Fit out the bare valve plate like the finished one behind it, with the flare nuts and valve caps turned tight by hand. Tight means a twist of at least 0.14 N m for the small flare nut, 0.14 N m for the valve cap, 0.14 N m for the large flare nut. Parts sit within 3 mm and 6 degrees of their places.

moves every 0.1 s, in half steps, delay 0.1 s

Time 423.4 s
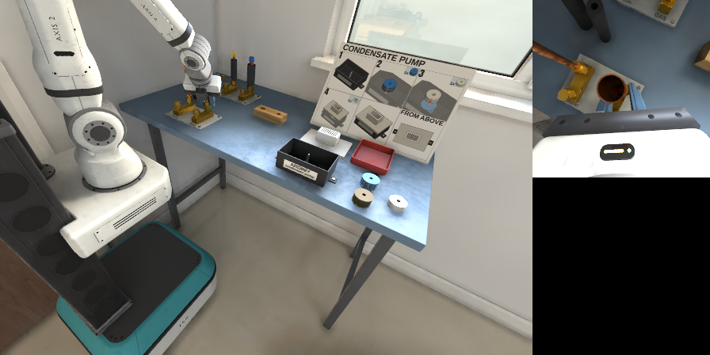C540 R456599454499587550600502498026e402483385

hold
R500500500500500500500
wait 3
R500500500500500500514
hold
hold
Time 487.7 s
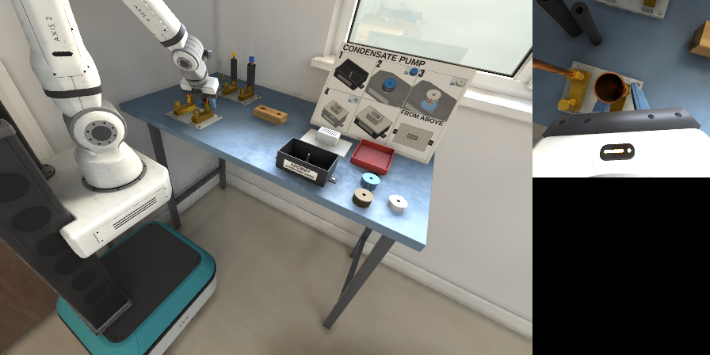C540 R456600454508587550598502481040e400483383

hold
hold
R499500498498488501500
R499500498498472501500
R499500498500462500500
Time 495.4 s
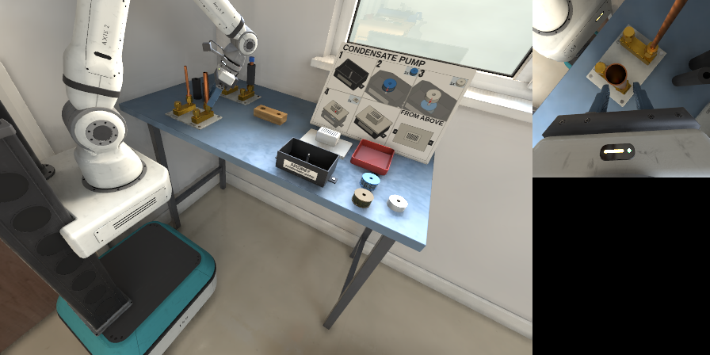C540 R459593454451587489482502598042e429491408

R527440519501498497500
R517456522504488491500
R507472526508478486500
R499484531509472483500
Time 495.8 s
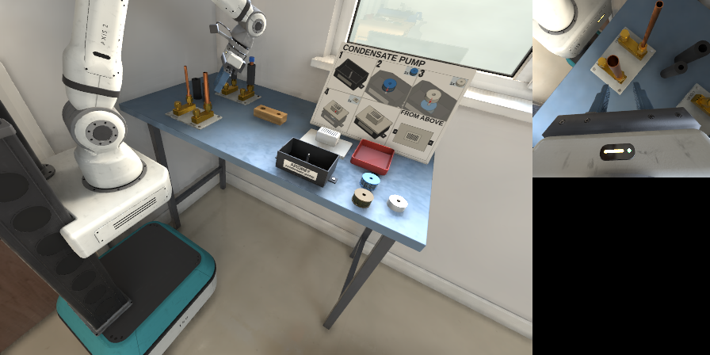C540 R463582458456589488477501597042e426490408

R496488534510472481500
R494490538509472479500
R494488538510472481500
R494488538510472481500
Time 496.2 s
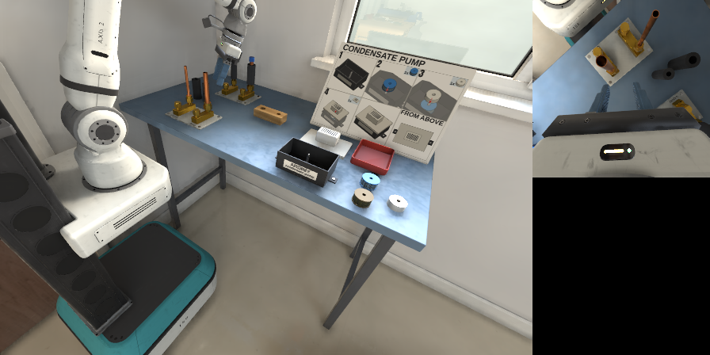C540 R462579467472595487455499589042e422489409

R493488536510472481500
R488490536510472481500
R483494539511472482500
R473500542512470484500
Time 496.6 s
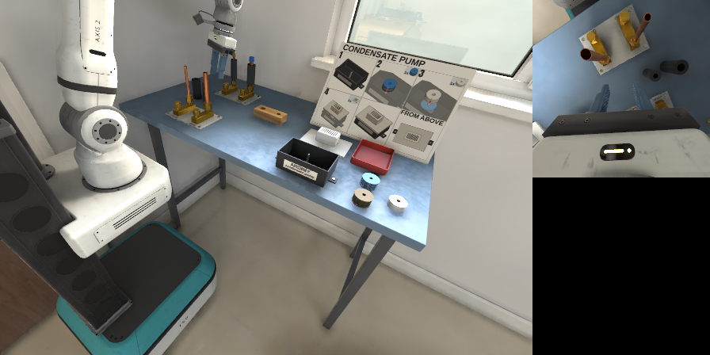C540 R460577474488599490438501579042e417488408

R465506547513470486500
R457512547514470488500
R457516542513470490500
R466526533509476492500
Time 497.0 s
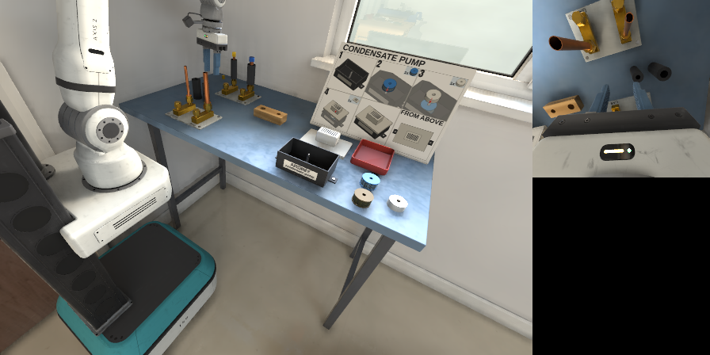C540 R452579484499600497423501563042e413487408

R477536524507486496500
R487536514
R494524506
R498514501500500500500
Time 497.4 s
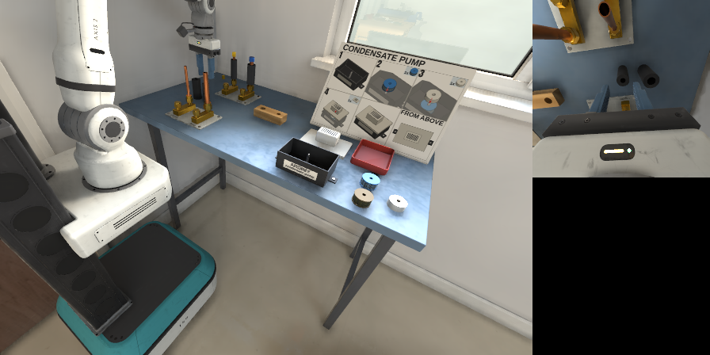C540 R448585487501600500419501558042e413488410

R499508498
R499504498
hold
hold
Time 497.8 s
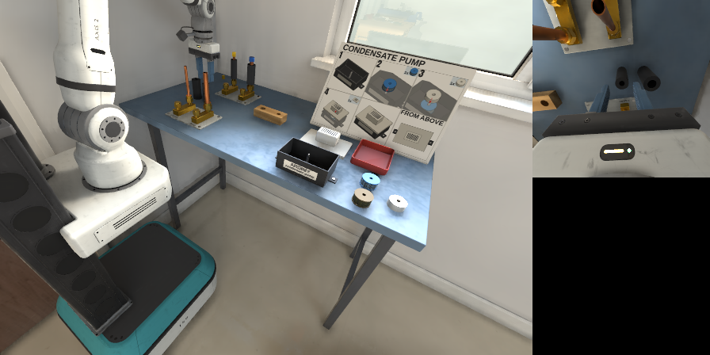C540 R448587487501600500419501558042e413488411

R497508499500498500497
R495516498
R495524498502498499507
R496526497
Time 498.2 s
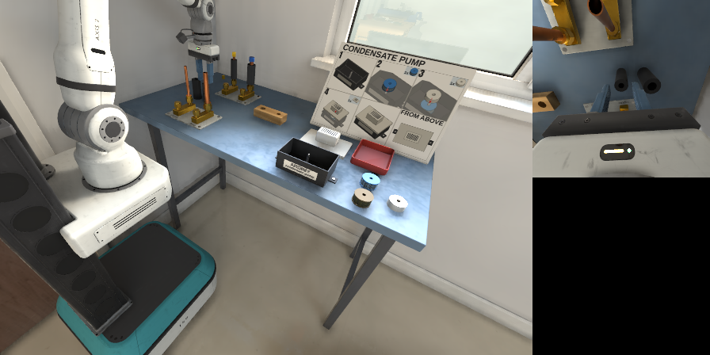C540 R447591487501600500418501557039e413488411

R497530499
R498532501
R499528503
R501520502
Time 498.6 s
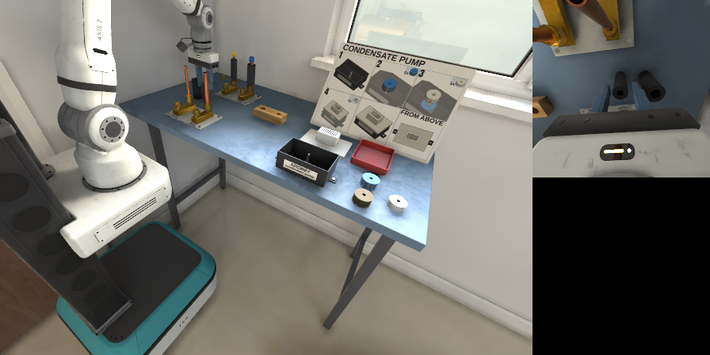C540 R447596487501600500418501557039e414489414

R500512500
R500508500
hold
hold
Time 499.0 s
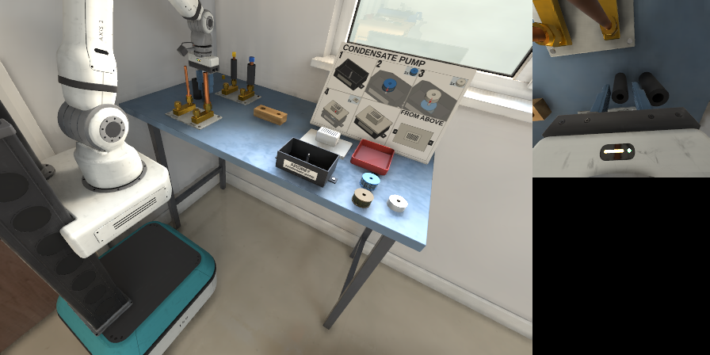C540 R447598487501600500418501557039e414489415

hold
R502500499
R502500499500500500497
R502500499
hold
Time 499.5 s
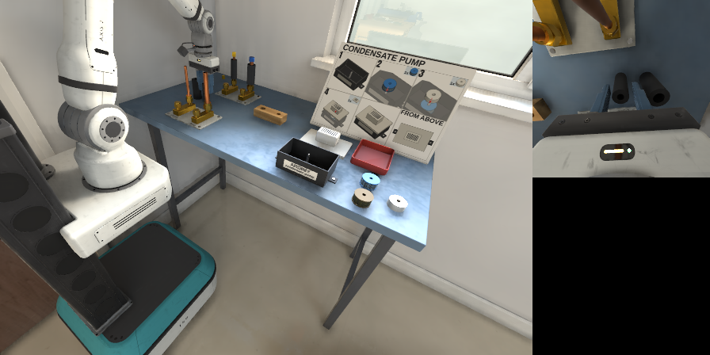C540 R447598487501600500418501557039e414489415

hold
R500498500500500500497
hold
R500500500500500500497
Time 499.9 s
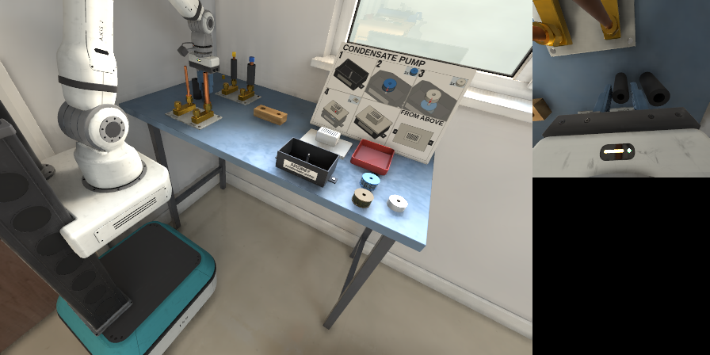C540 R447598487501600500418501557033e414489415

hold
R500500500500500500497
hold
R500500500500500500497
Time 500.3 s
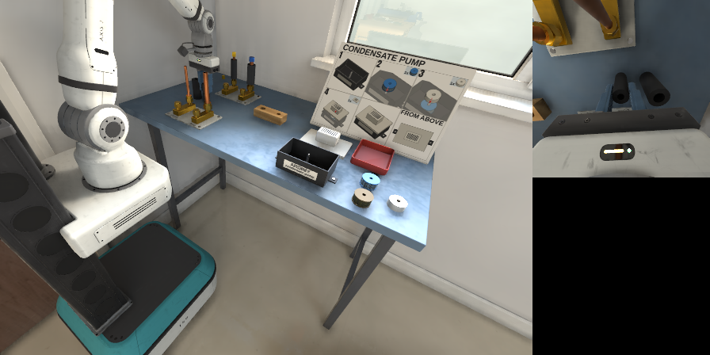C540 R447598487501600500418501557025e415489415

hold
R500500500500500500497
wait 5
R501484497
R501464497
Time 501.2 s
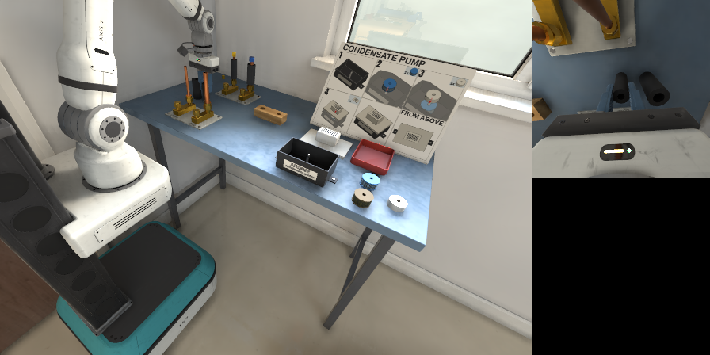C540 R448597487501600500418501557025e414489414

R499446498
R499438498
R499434498
R498432497
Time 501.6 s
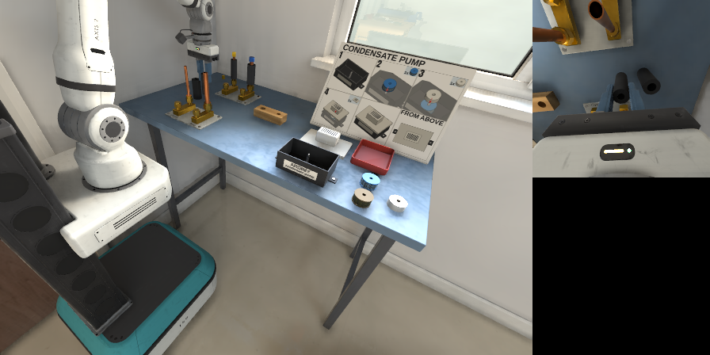C540 R447585486501600501418501557025e412487409

R494432494
R491432491
R489432488
R489434485
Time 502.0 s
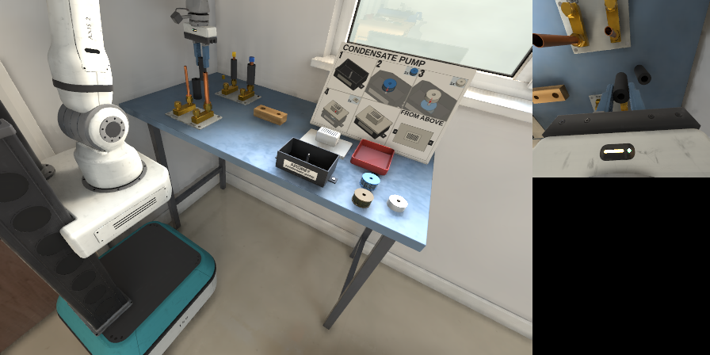C540 R446569484501600501418501557025e409485403

R491436484
R491436484
R488440475
R481446462
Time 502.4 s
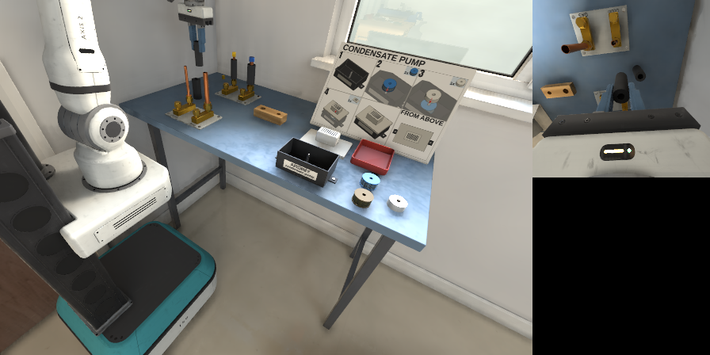C540 R443557480501600501418501557025e406484396

R474454453
R467462450
R470472450
R475482455
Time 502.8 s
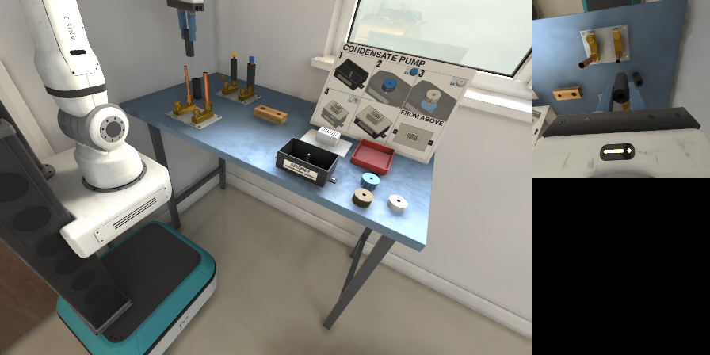C540 R438550471501600501418501557025e401483385

R483500466498500501500
R491510480
R500512491
hold
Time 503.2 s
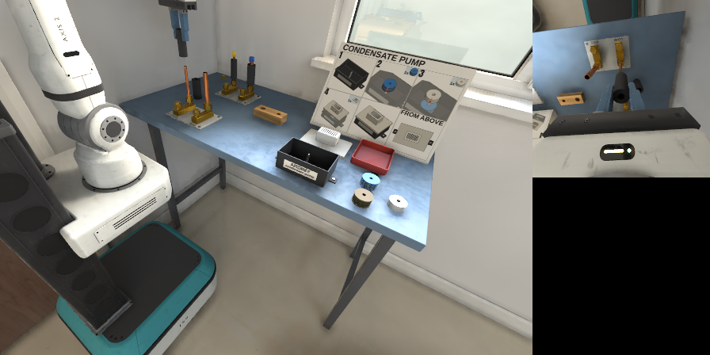C540 R436551466501600500418501557025e399483381

R502502499
hold
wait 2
R500508500
R500516500
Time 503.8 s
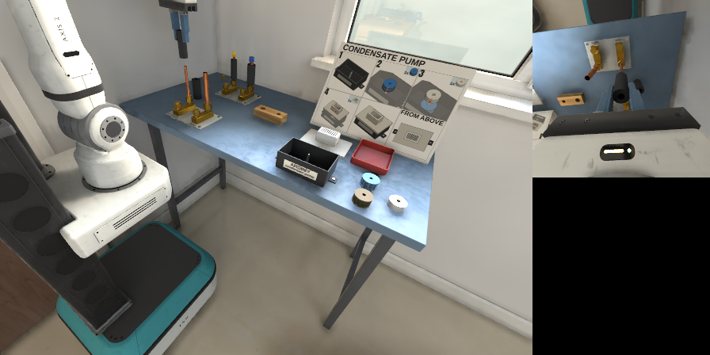C540 R436552466501600500418501557025e399483381

R500522500
R499522503
R498520501
R501514502
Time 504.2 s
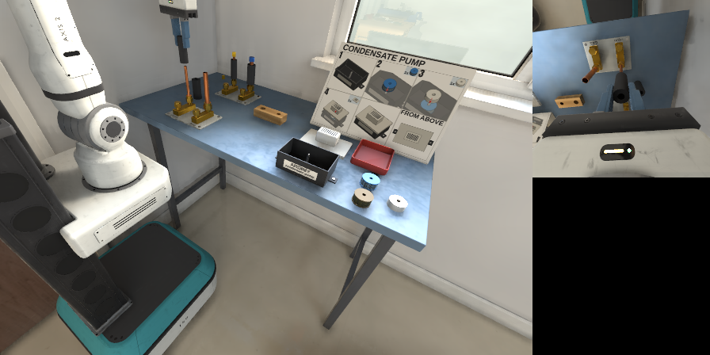C540 R436556466501600500418501557025e399483381

hold
hold
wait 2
R500502500
R500504500
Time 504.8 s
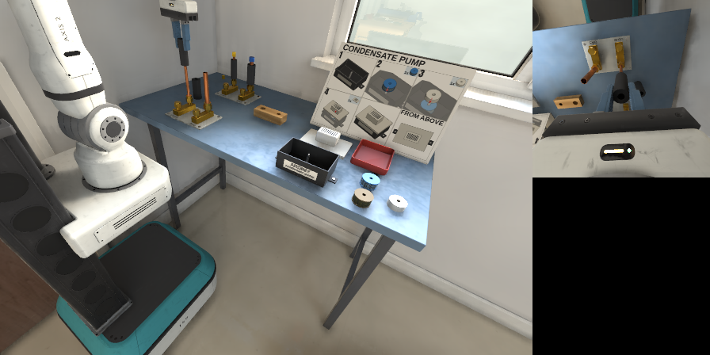C540 R436557466501600500418501557025e399483382

R500506500
R502506499
R503506501
R503506501
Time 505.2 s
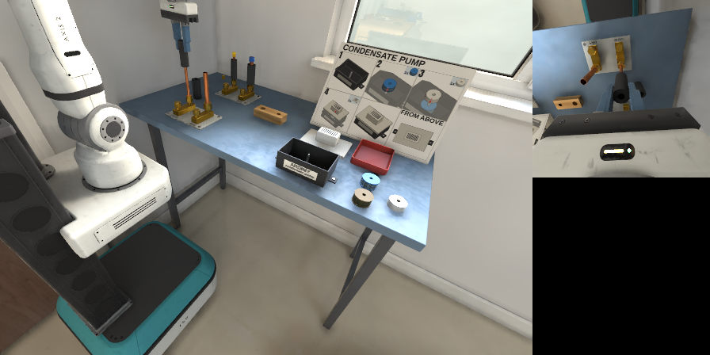C540 R436558466501600500418501557025e399483382

R501508502
R500506500
R500506500
R500506500
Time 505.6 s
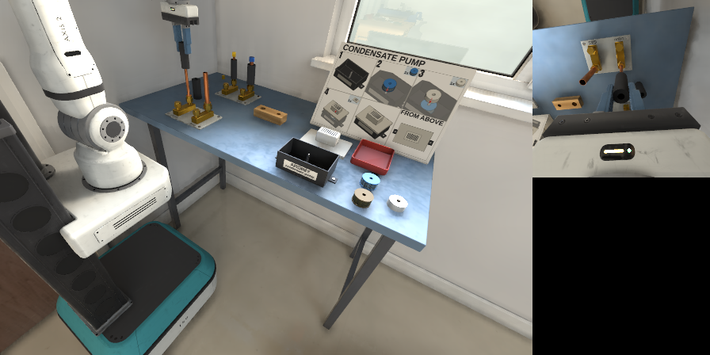C540 R436560466501600500418501557025e399483382

R499506498
R498506497
hold
hold
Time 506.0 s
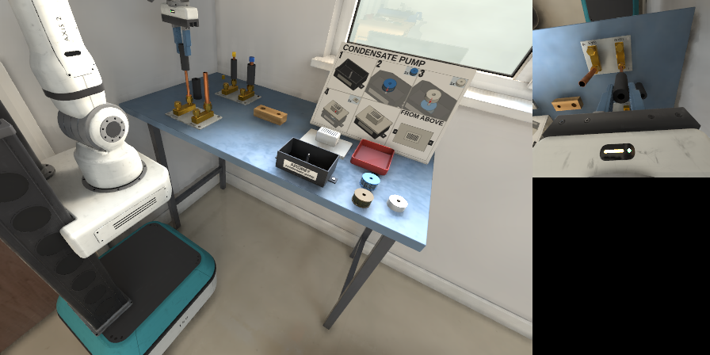C540 R436561466501600500418501557025e399483382

hold
R500502500
R501508502
R501512502
R501514502
R500512500
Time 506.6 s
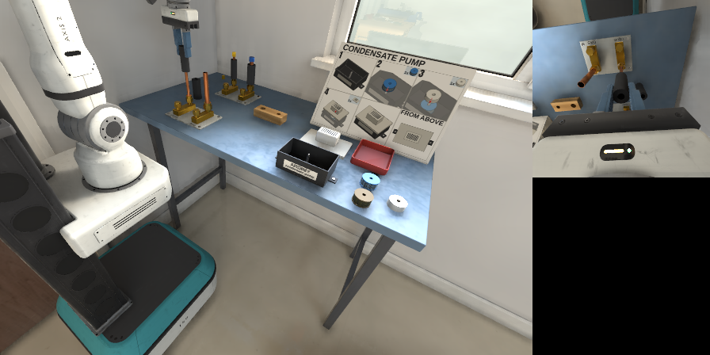C540 R436563466501600500418501557025e400483383

R501512497
R501512497
R499512498
R498510501
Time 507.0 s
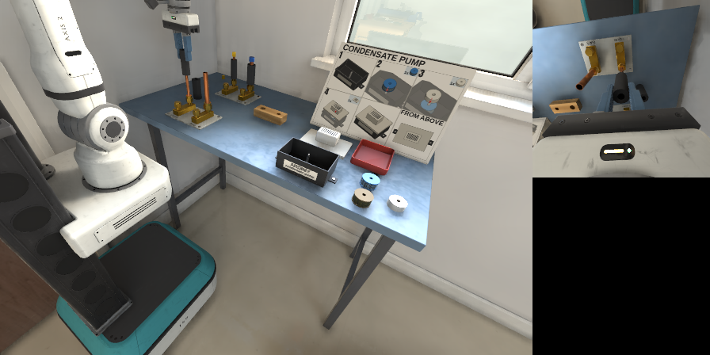C540 R436565466501600500418501557025e400483383

R498510501
R500510500
R500510500
R500510500
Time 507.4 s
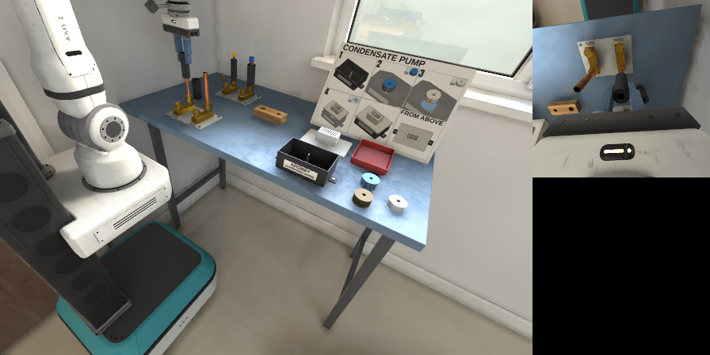C540 R436567466501600500418501557025e400483384

R500512500
R501512502
R501512502
R500512500
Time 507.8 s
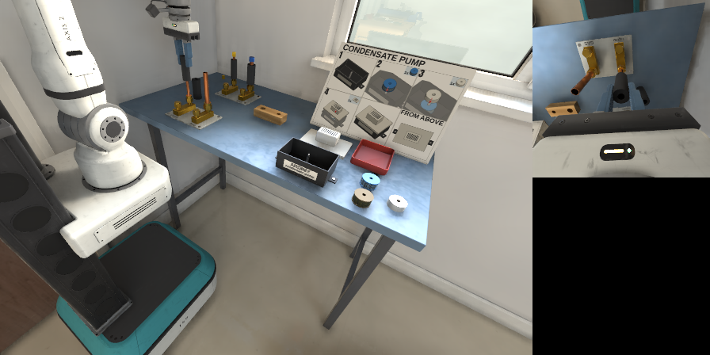C540 R436570466501600500418501557025e400483385

R499512498
R500512500
R500514500
R502514499
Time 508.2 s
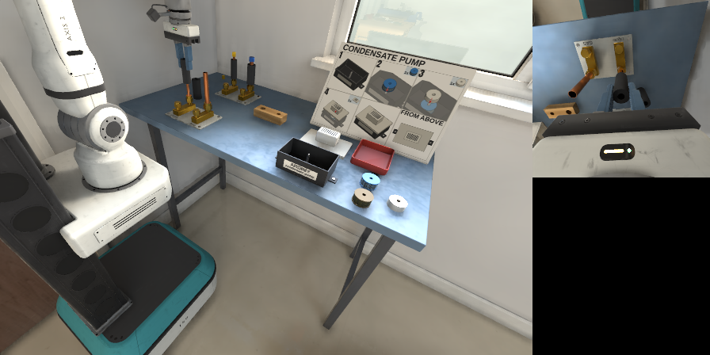C540 R436572466501600500418501557025e401483385

R501512497
R500510500
R500510500
R500510500
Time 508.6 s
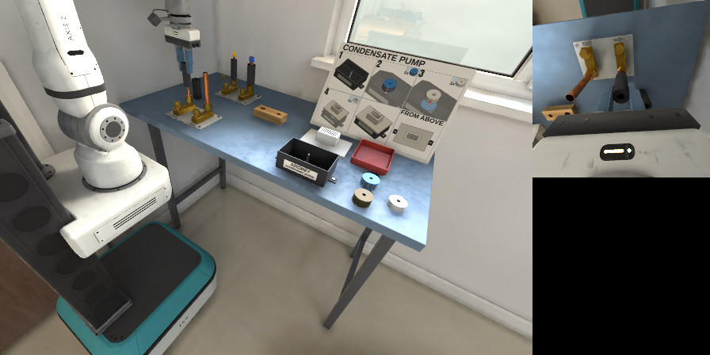C540 R436575466501600500418501557025e401483386

R500510500
R500512500
R501514502
R501512502
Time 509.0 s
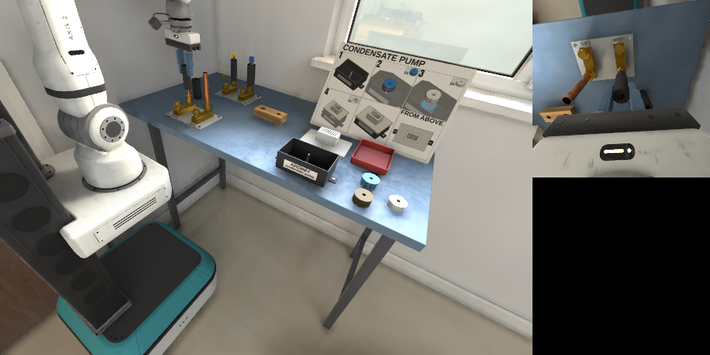C540 R436577466501600500418501557025e401483387

R501512502
R500512500
R500512500
R498510501
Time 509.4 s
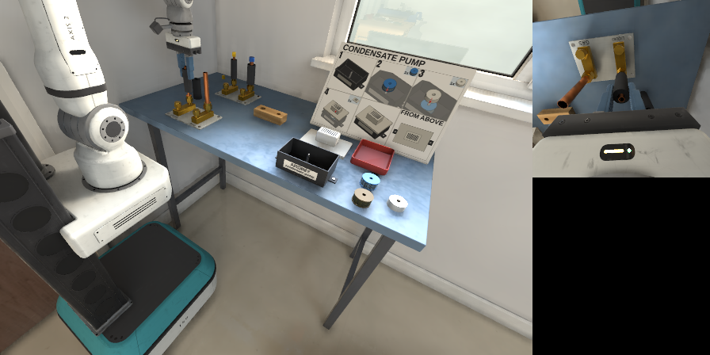C540 R436580466501600500418501557025e402483388

R498510501
R498510501
R500510500
R500508500
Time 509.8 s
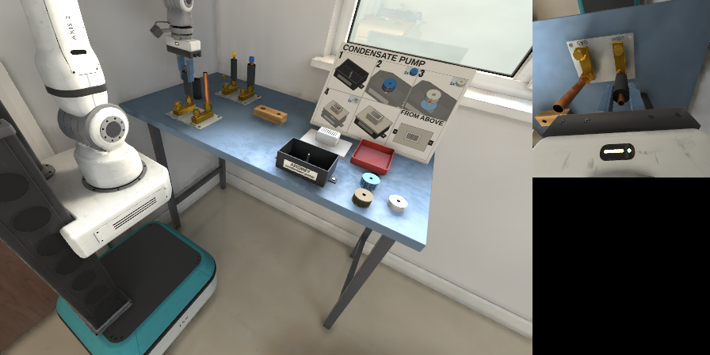C540 R436582466501600500418501557025e402483389

R500506500
R499506498
hold
R500500500
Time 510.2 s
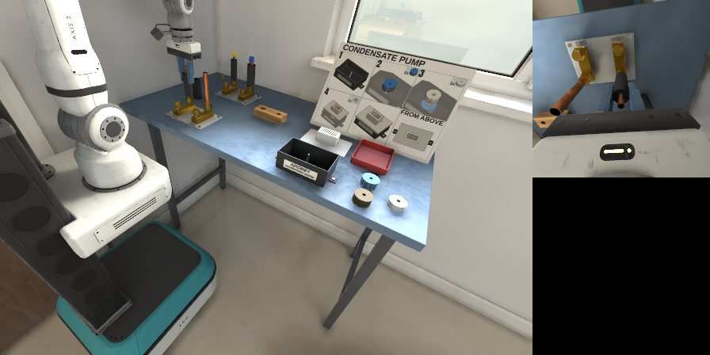C540 R436583466501600500418501557025e402483389

hold
hold
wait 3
R499500498500500500527
hold
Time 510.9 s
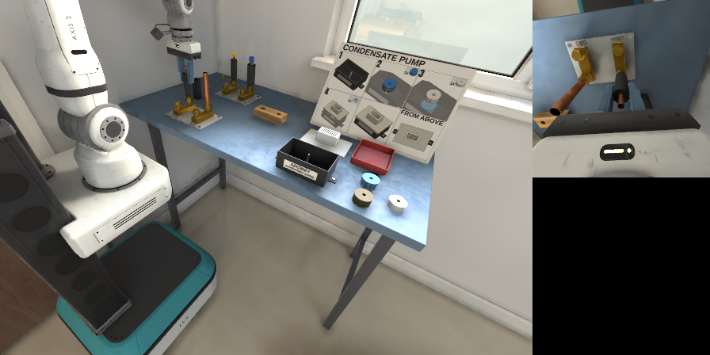C540 R436583466501600500418501557025e402483389

hold
hold
hold
hold
